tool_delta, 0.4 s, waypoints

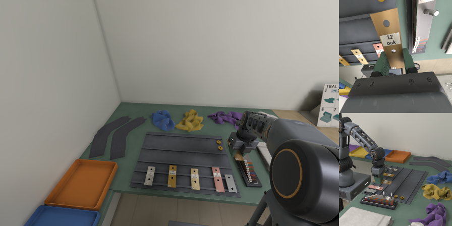R 312 496 366, -1 100 0, 100 1 -3, 35. Base. Camera 628, 0 60 80, 100 0 0

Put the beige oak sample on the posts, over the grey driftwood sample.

R542570508499500499493 B500500500
